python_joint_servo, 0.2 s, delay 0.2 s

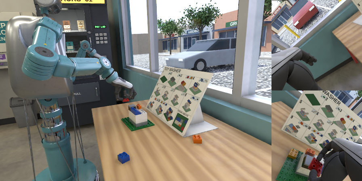R joints -27 61 6 131 21 -62 66, 360 -382 126, 3 9 -100, 93 -37 0, 16, tips 18 25 107, 18 66 108, 6 45 62. L joints 18 -7 -27 137 -19 -115 14, 396 104 242, 0 0 -100, -100 0 0, 96, tips 15 12 123, 21 -106 124, 4 -106 125. Torso joints 318. Base. Camera 24 -1159 385, 44 87 -24, 88 -47 -7
right.servo_j([-0.464, 1.072, 0.097, 2.293, 0.371, -1.074, 1.156])
right.gripper.move(0.016)
right.move_thumb(0.018, 0.025, 0.107)
right.move_index(0.018, 0.066, 0.108)
right.move_middle(0.006, 0.045, 0.062)
left.servo_j([0.317, -0.117, -0.473, 2.391, -0.328, -2.010, 0.248])
left.gripper.move(0.096)
left.move_thumb(0.015, 0.012, 0.123)
left.move_index(0.021, -0.106, 0.124)
left.move_middle(0.004, -0.106, 0.125)
torso.move(0.318)
base.move(0.000, 0.000, 0.000)

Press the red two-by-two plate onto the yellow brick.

right.servo_j([0.023, 1.014, -0.288, 2.052, 0.515, -0.968, 0.899])
right.gripper.move(0.001)
right.move_thumb(0.018, 0.031, 0.104)
right.move_index(0.018, 0.057, 0.105)
